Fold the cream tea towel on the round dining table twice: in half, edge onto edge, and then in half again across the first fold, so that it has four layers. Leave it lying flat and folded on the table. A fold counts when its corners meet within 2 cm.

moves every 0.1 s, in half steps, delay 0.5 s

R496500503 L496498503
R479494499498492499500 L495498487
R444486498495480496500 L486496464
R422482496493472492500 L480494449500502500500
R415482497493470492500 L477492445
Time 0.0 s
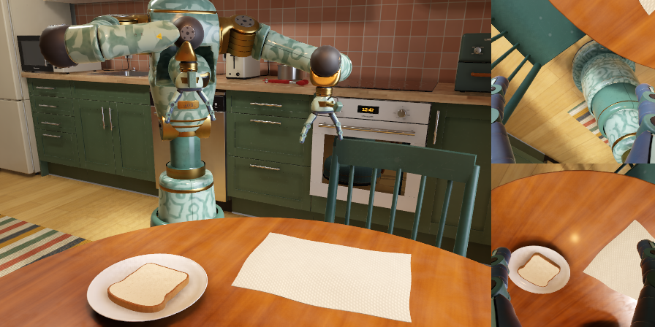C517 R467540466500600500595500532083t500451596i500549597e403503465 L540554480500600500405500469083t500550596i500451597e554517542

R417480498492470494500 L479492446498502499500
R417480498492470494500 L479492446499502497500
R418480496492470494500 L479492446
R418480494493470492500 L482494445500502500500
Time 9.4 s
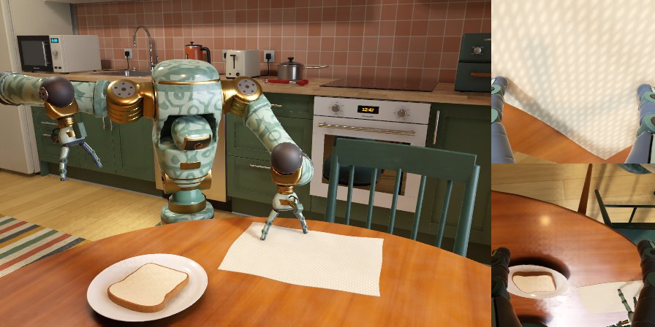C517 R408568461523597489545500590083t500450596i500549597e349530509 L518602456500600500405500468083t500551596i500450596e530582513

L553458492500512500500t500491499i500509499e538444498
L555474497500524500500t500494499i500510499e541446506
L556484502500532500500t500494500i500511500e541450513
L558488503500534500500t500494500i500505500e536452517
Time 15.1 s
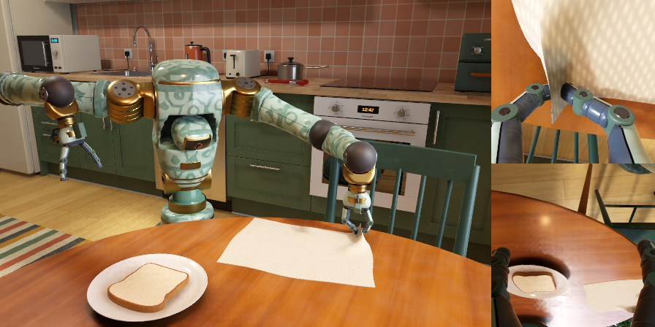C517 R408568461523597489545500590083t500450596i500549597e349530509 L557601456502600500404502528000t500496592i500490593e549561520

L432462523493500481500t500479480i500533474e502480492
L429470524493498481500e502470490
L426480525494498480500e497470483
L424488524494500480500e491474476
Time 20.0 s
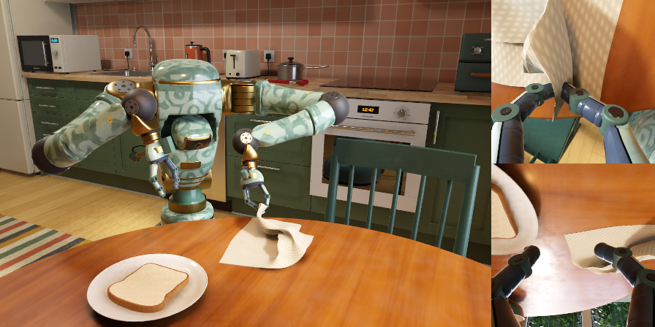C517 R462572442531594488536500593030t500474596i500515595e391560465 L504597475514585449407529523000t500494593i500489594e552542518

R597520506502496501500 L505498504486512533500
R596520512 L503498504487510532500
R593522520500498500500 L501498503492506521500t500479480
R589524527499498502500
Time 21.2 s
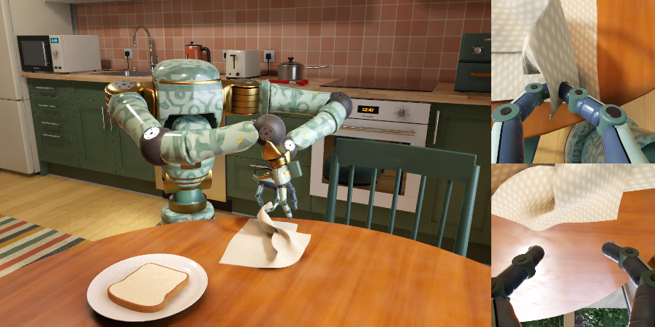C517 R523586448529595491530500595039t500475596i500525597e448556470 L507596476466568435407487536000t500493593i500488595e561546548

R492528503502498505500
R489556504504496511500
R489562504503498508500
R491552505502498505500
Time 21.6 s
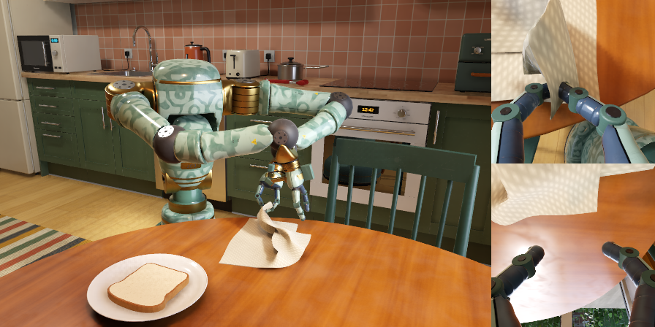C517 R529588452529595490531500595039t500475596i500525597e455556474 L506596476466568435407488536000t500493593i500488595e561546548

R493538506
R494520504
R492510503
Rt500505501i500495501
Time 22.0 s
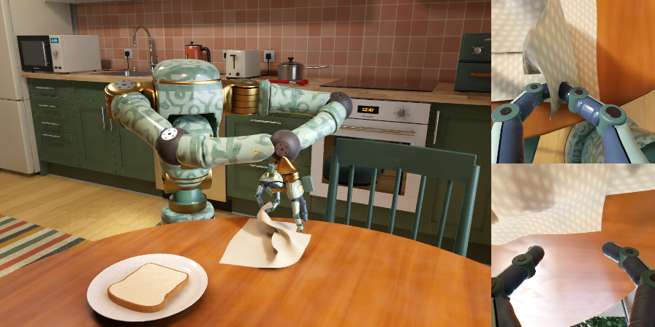C517 R528596452525597493529500596039t500475596i500525597e456558476 L506596476466568435407488536000t500493593i500488595e561546548

R493510501
R492510498
R492510498t500505500
R490512498t500505500
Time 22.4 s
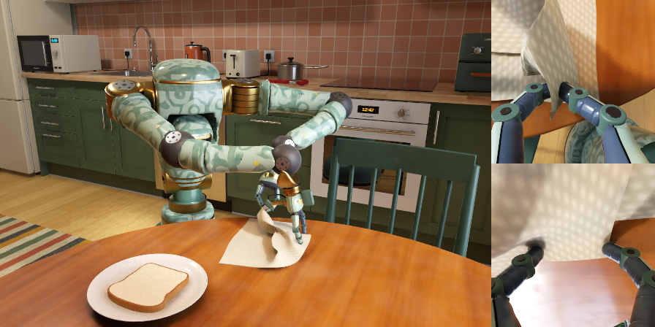C517 R528602452523597493528500596039t500474596i500525596e457560478 L506596476466568435407488536000t500493593i500488595e561546548

R490512498t500505500
R490512498i500500501
R490512498t500504500
R490512498t500504500
R490512498t500504501i500500501
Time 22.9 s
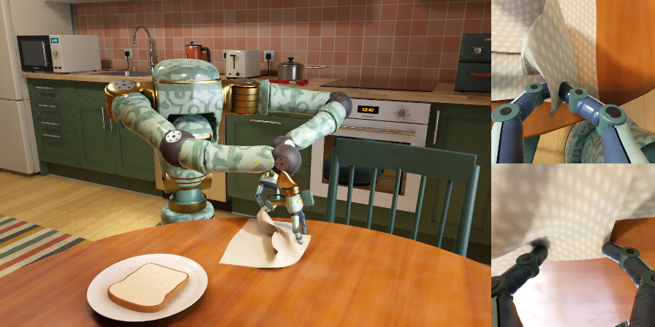C517 R528602452523597493528500596036t500478596i500525596e458560478 L506596476466568435407488536000t500493593i500488595e561546547

Rt500503501
R491512500t500503501i500499501
R490512498t500503501i500499501
Rt500503501i500499501
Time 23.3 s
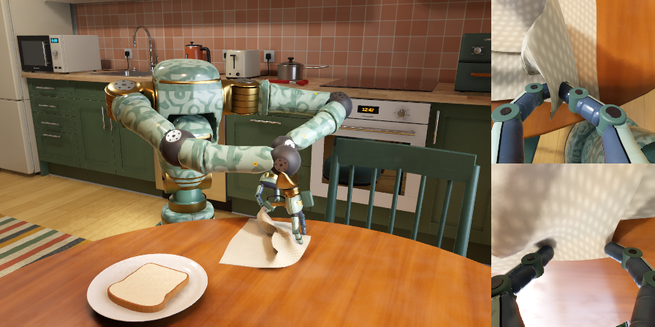C517 R527602450523597493528500596034t500482596i500527596e458559478 L506596476466568435407488536000t500493593i500488595e561546547

R491512500t500503501i500498501
R491512500t500501501i500498501
R491512500t500508496i500478498
Rt500517489i500459489
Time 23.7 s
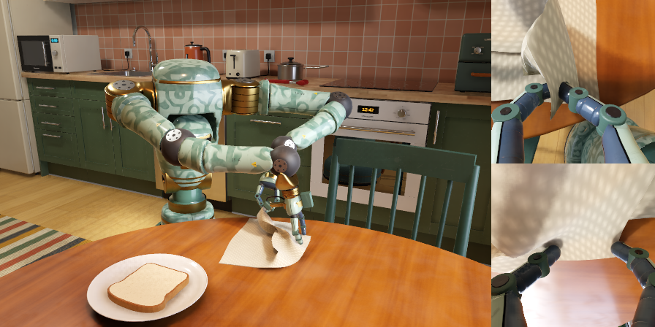C517 R527602449523597493528500596034t500487596i500531596e458559478 L506596476466568435407488536000t500493593i500488595e561546547

R491512505t500523482i500448477
Rt500519486i500457477
Rt500516490i500471483
Ri500471484
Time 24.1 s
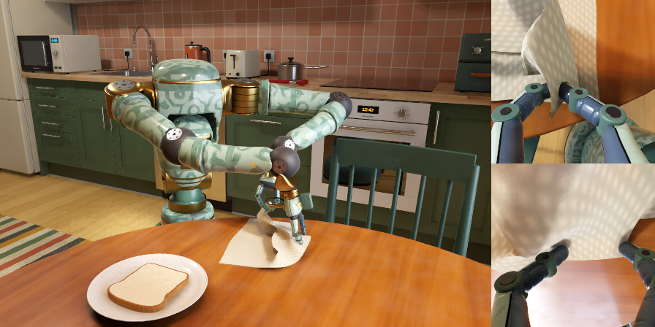C517 R527602448523597493528500596033t500492595i500536596e458558478 L506596476466568435407488536000t500493593i500488595e561546547

Rt500516490i500470483
Rt500517487i500468480
R491506505t500518486i500468479
R491498505t500519485i500467478
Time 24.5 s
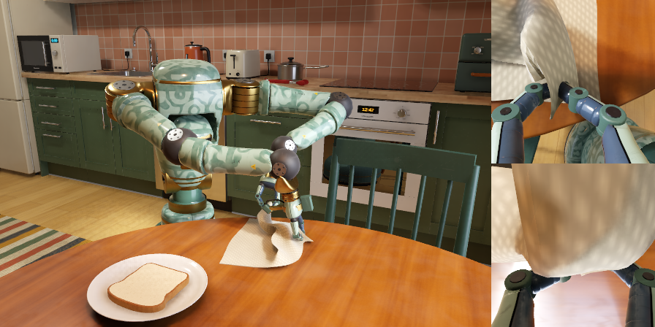C517 R527603448523597494528499596000t500504588i500512591e458559479 L506596476466568435407487536000t500493593i500488595e561546547

R491486505500504500500
R495472497501516494500t500519484i500466476
R496460489503526488500t500519482i500464473 L497498501501500498500
R496458485507532486500t500520481 L504490497506498492500
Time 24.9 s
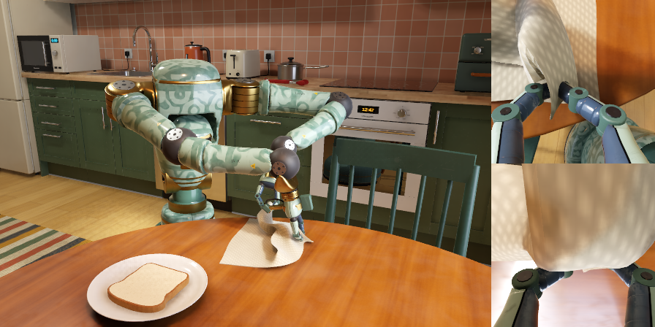C517 R527603447523597493528500596000t500506591i500513593e458558478 L506596476466568435407488536000t500493593i500488595e561546547

R494462484508534484500i500464472 L510482494511496485500e501472480
R494466484508534484500 L512476493513494482500e500470478
R493470481510532485500t500521480 L515474492514494480500
R493474481510532483500i500464472 L518474491514496480500
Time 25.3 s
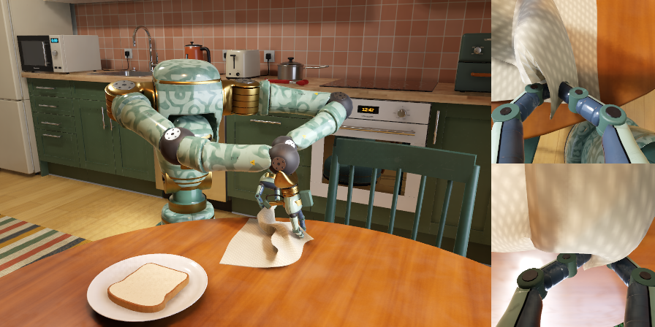C517 R527599446525596492535498594000t500507592i500515595e457558477 L507596476466568435407488536000t500493593i500488595e561546548

R492476480510532483500e498484495 L520474490514496480500
R492478480510532483500 L520476490515496483500
R492478480510532483500t500521479i500463471 L520474490515496483500
R492480480510532483500 L520474490515496483500
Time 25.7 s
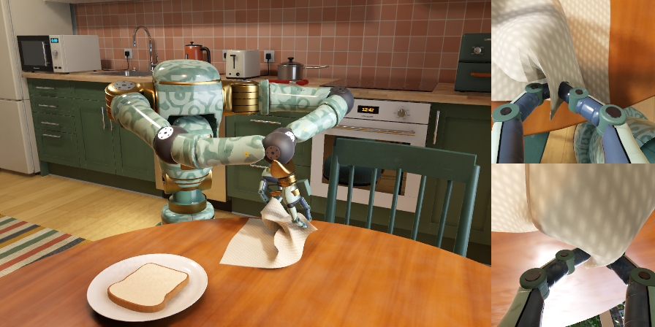C517 R527592442534594491556488582000t500507593i500514595e455556475 L510593475475576440405495532000t500493593i500488595e561542545

R492482480510532483500 L523474489514496485500
R493486483510530483500 L524474487514496485500
R493488483512530484500 L524474487515496483500
R491490482514530485500 L527474486515496483500
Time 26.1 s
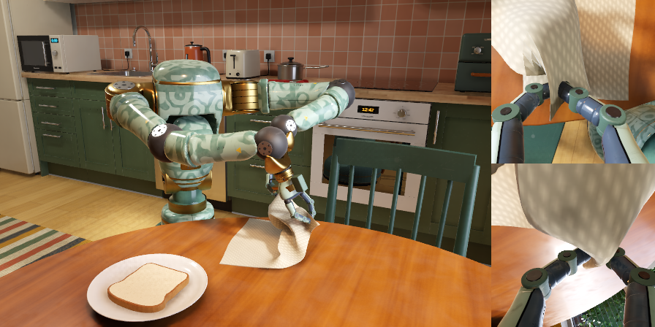C517 R527587436542590489572474565000t500508593i500514595e452555472 L515588472488585448405504530000t500493594i500488595e560536541

R493490483516530485500t500521478 L528476487515496483500
R492490485518530484500 L528480487516496481500
R492488485518530484500 L528482487516496481500t500478478
R490490484518528484500 L528484487516496481500
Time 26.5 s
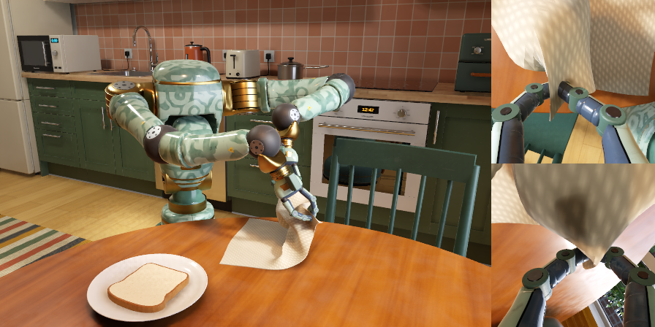C517 R527583431550585485580460545000t500507594i500514595e450555471 L520582469500591457405513528000t500493594i500488595e559532537

R492492485518528484500 L528486487516496481500
R492494485518530484500 L528488487516494481500
R491494487518530486500 L528490487515494483500
R491494487518528486500 L528490487515496483500e483490470
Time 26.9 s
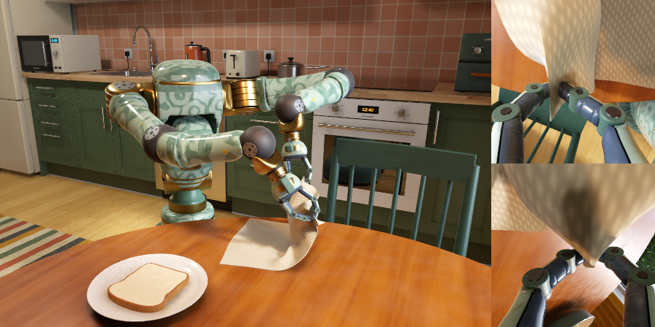C517 R527582426556581484583447520000t500507594i500514595e450555470 L527578466513594468406522527000t500494594i500488595e557528532

R490496489516526485500 L528492489513496482500e482486472
R490496498511518490500 L516494494508498488500e489494481
R491498505 Li500535470
L499498502501500498500
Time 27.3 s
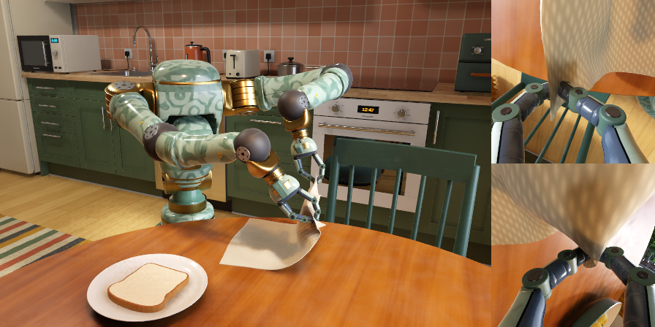C517 R526580422561577482578438495000t500507594i500514595e450554470 L534575463527594480409531527000t500494594i500488595e554524527

Ri500464470 Lt500478477
hold
hold
hold
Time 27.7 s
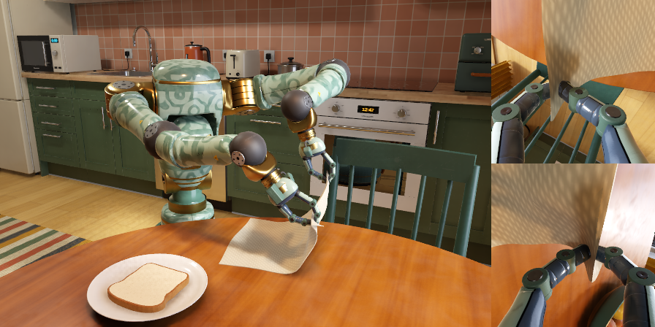C517 R526580418564574480571433477000t500507594i500513595e451553471 L539574461536593488412538529000t500494594i500488595e552522523

R473500514499498497500 L472504511498498495500
R456504519499496497500 L449508520494496488500
R448510517499496497500 L437514521494494484500
R452514517499496497500 L440518520494494484500
R456518519498498495500 L442524519496496485500
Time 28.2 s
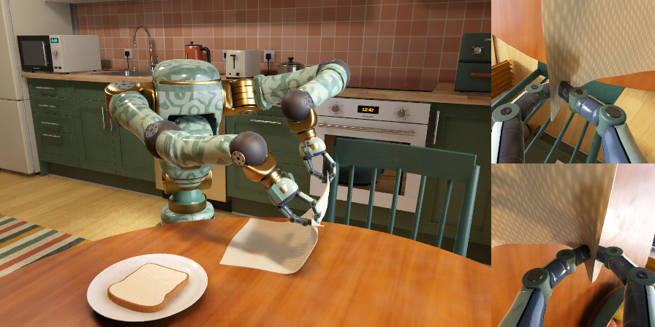C517 R526580418564574480571433477000t500507594i500513595e451552471 L540574461536593489412538529000t500494594i500488595e551522522

R458520518 L448528517497498483500
R460522514500500496500 L451532514495500482500
R463522513498500495500 L453534515494500484500
R465524512498500495500 L457532515496500485500e466512460
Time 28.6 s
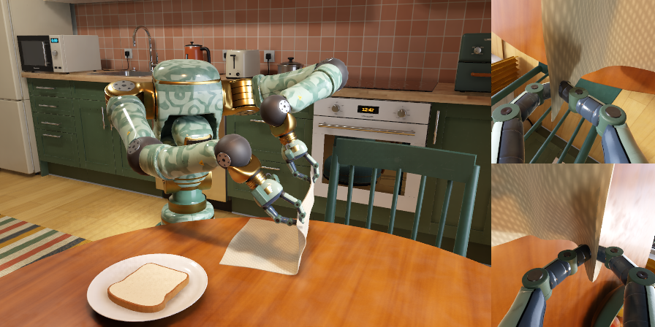C517 R519581421565573481570432479000t500507594i500513595e442561468 L530576465544589487415546525000t500494594i500489595e549521519

R469524510500500496500e474518503 L461532512496500485500
R473524509500500496500e478514505 L464532510495500487500
R476524509498500495500 L469530510497500488500
R484514506 L479518508
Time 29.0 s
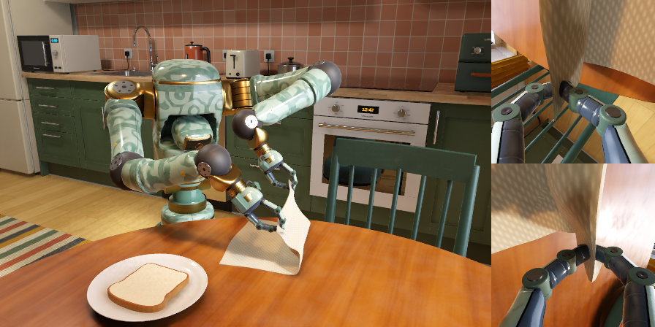C517 R511586424568571481568430481000t500507594i500513595e431570468 L520582468555582485421557522000t500494594i500489595e543522510

L491506505499500497500
hold
hold
L497500501
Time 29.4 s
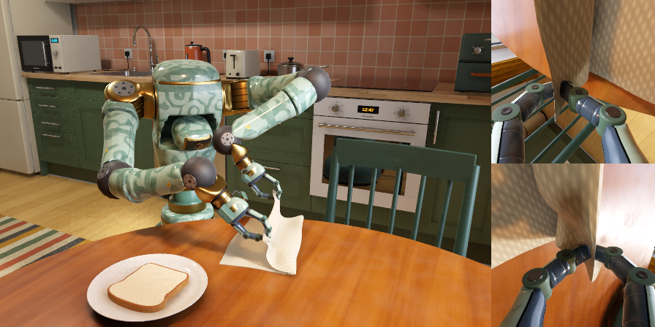C517 R505591425570569480566427481000t500507594i500513595e423575469 L512589470563576482427566521000t500494595i500489595e535525501

R496498503
hold
hold
R502496501 L511488496500500504500
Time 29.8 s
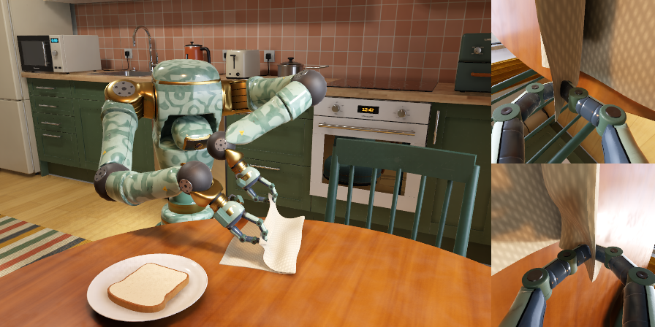C517 R504593426571568480565427482000t500507594i500513595e421577470 L511591470565574482429567520000t500494595i500489595e533527499

R507492499501500503500 L525478494502500510500
R511490501 L532474493504500511500
R511490501 L531476490504500511500
R510492498 L534482489504500511500
R510492498501500503500 L536486489504500511500
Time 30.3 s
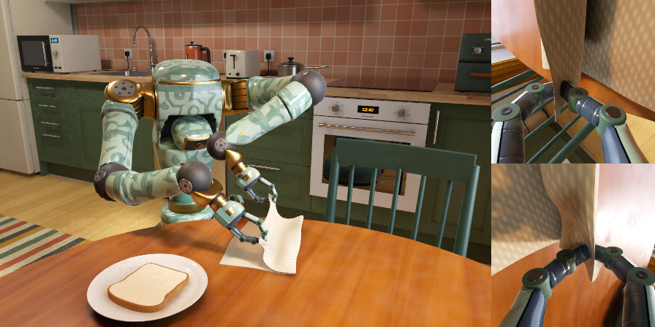C517 R504593426571568480565427482000t500507594i500513595e421577470 L511590470564574482428567521000t500494595i500489595e533527499

R509490500 L536488489502500510500
R509490500 L536490489502500510500
R509492500500500500500 L534494489502500510500
R509492500 L531496490502500510500
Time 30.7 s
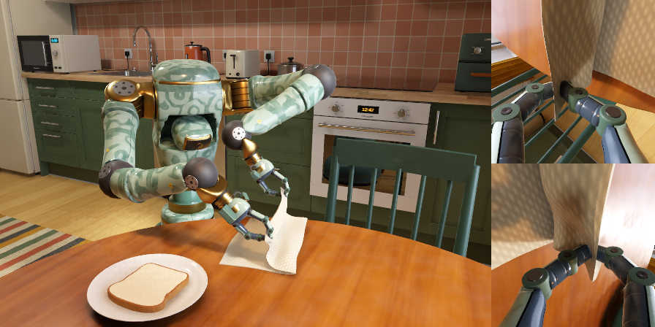C517 R506591425570569481566428481000t500507594i500513595e424575469 L518586468558580484423560522000t500494594i500489595e539524505

R504494500 L518496495
L504498500
R496498503500500500500
hold
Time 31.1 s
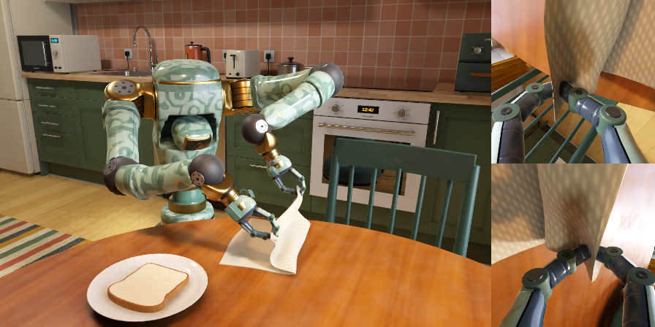C517 R509589424569570481568429481000t500507594i500513595e427573468 L526584465551585485419553523000t500494594i500489595e545524512

hold
hold
R488506506 L476510509499498493500
R479514508499500497500 L453524515495498487500e473506463
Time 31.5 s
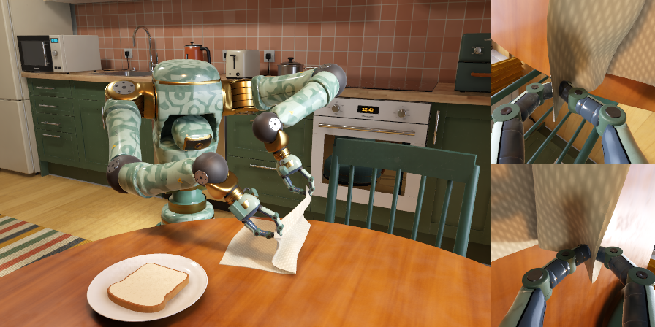C517 R510589424568570481568429481000t500507594i500513595e429572468 L530583464548586486417550524000t500494594i500489595e548524515

R473518509 L442530519494500484500
R475518510499500497500 L444530520494500484500
R475518510500500496500 L449530520496500485500i500535471
R475516510 L452530517496500485500
R476514509499500497500 L455530516496500485500
R476514509499500497500 L455528516496500485500
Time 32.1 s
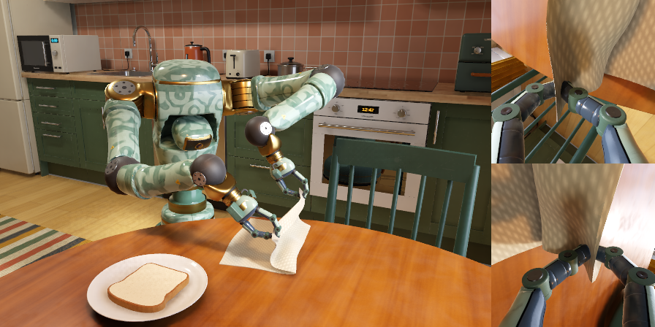C517 R509590424569570481568429481000t500507594i500513595e427574469 L525586465552584485419555523000t500494594i500489595e545524511

R473514509500502496500 L457522515495500487500
R475514510500500496500 L460518514496500489500
R476512509499500497500 L464514511498500490500e460518477
R478508509499500497500 L468512511498500490500
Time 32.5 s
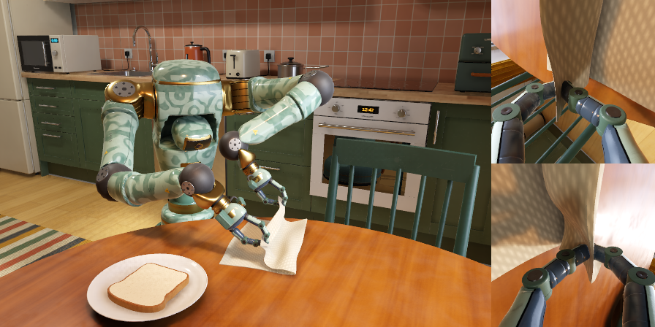C517 R504594426570568481566427482000t500507594i500513595e422578470 L515592469562577482426564521000t500494594i500489595e537528502

R483506507 L479506508
hold
hold
hold
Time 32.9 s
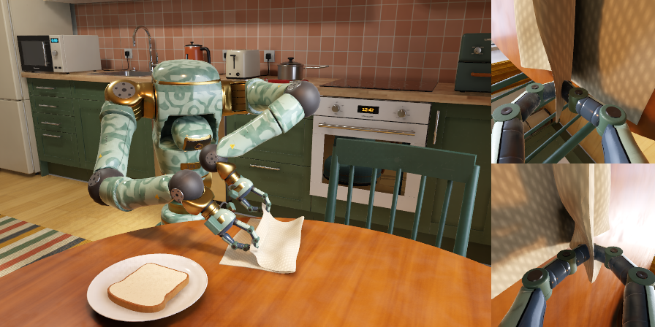C517 R499598427572567480564425482000t500507594i500513595e416581472 L507597472569570480433572519000t500494594i500489595e528534494

hold
hold
R499496502
hold
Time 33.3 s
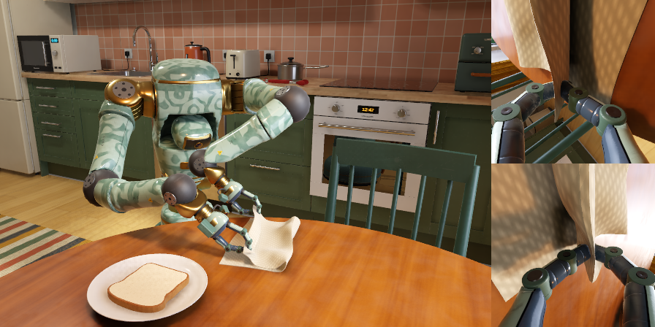C517 R497599428573566480563425482000t500507594i500513595e413582473 L502599473572567480436574519000t500494594i500489595e522536491

hold
hold
R508492497 L512490497501500503500
R520484494 L528482491501500507500
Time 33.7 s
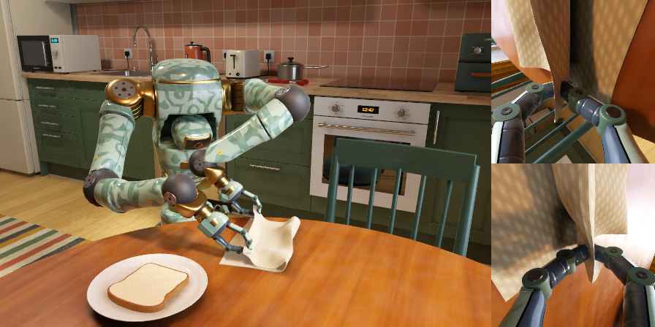C517 R497599428573566480563425482000t500507594i500513595e413582473 L502599473572567480436574519000t500494594i500489595e522535491

R527482495499500502500 L536480490502500510500
R525486494 L536482490503500508500
R528486493501500503500 L536484489502500505500
R528488493 L536486489500500504500
R527490495 L536490490500500504500
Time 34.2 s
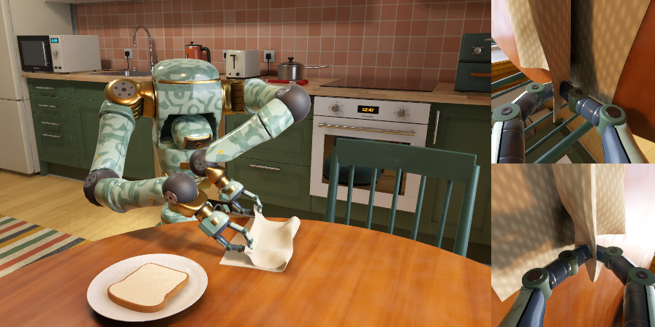C517 R497598428573566480563425482000t500507594i500513595e415582473 L504598473571568480435574519000t500494594i500489595e524535492

R524492496499500502500 L533492491501500503500
R514496498 L520496494
hold
hold
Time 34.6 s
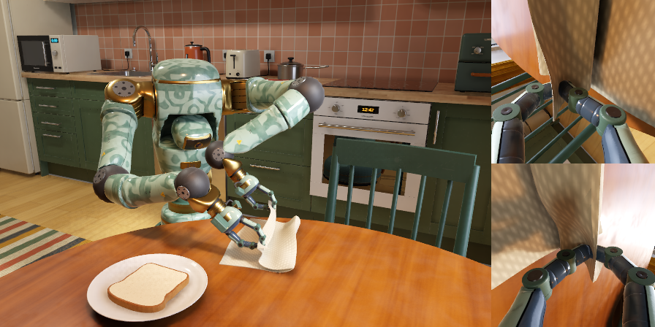C517 R504595426571567480565426482000t500507594i500513595e421578471 L512595470567572481431569520000t500494594i500489595e532530498

hold
R501492503 L504476500502500505500e509484513
R506486501502502501500 L511456496504500511500e522468528
R508484502 L518450495504498515500
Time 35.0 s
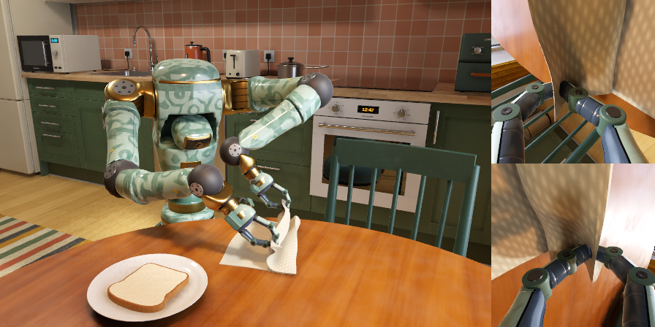C517 R509594424570568480566427482000t500507594i500513595e427575470 L519593468565574481429567520000t500494594i500489595e537529502

R507484499 L524454491504500515500
R507482499499500502500 L532460489504500515500
R506486501 L539472488505500513500
R502492501 L542482487503500512500
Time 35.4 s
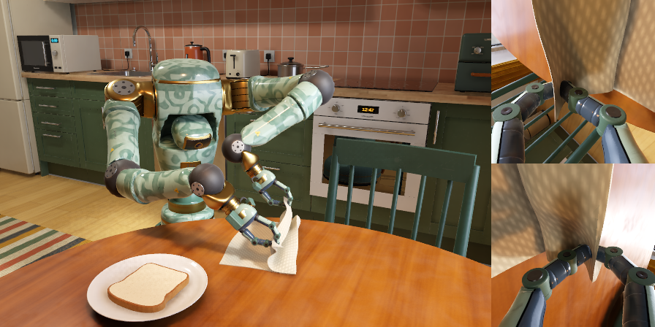C517 R510593424570568480566427482000t500507594i500513596e427575470 L520590467563576482427565521000t500494594i500489595e538527503

L539492488501500512500i500535470
L528508491
L515522496
R496498503 L504518500502500501500
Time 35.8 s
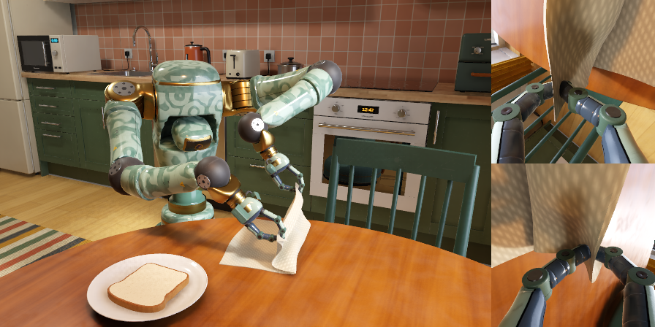C517 R512590424569569480567428481000t500507594i500513595e430573469 L526582465554583485420556523000t500494594i500489595e544522511

hold
hold
hold
hold
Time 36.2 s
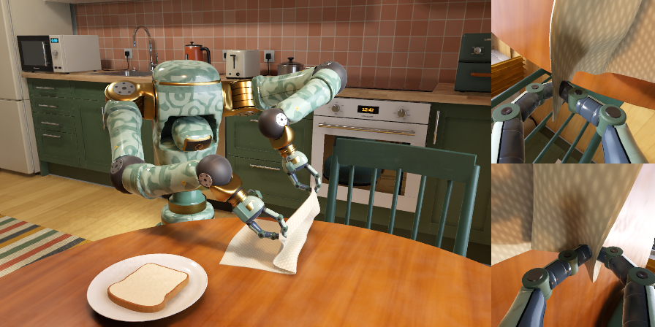C517 R513590423569569480567428481000t500507594i500513596e431572468 L533582463548586486417551523000t500494594i500489595e548523517

hold
R488504506 L479512508497500492500
R480512508501500498500 L460524514496500485500
R477516507 L453530515494500484500e472508460
R479514508 L455530516494500484500
R478514509499500497500 L456530517496500485500
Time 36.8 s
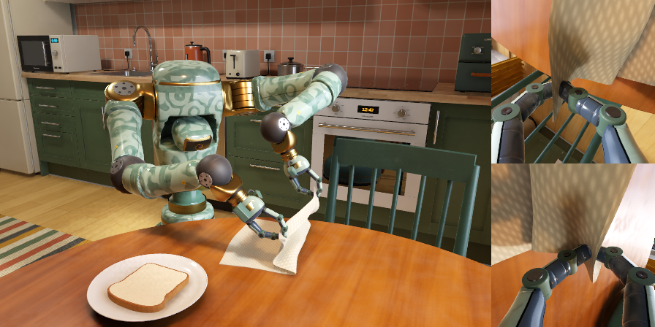C517 R513589423569569480567428481000t500507594i500513596e431572468 L534583463548587486417550524000t500494594i500489595e549524516

R478514509 L456530517496498485500
R479514508499500497500 L459526516496498485500
R479512508499500497500 L462522515495500487500
R479512508500500496500 L465520512497500488500
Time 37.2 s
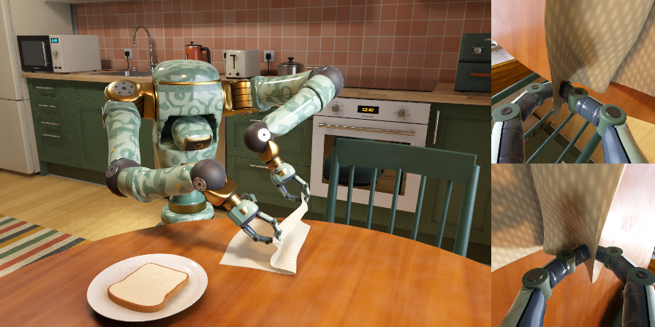C517 R510592424570569481566428481000t500507594i500513595e428574469 L527588465556581484422558522000t500494594i500489595e545525511

R479512508 L465520512497500488500
R479512508499500497500 L468518511496500489500
R481510507499500497500 L471514510497500492500
R488506506499500497500 L481508507498500495500
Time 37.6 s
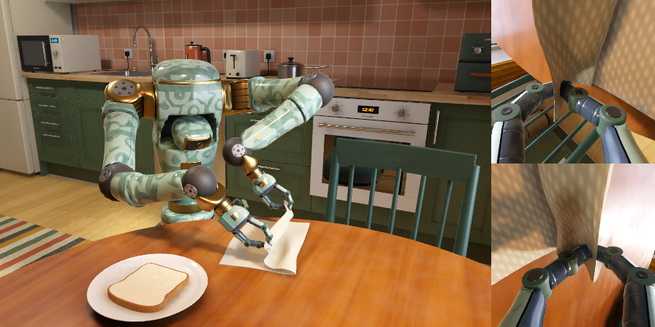C517 R506595425571568480565426482000t500507594i500513596e424577470 L519594468565574482429567520000t500494594i500489595e538529503

R494502504
hold
R496498503
hold
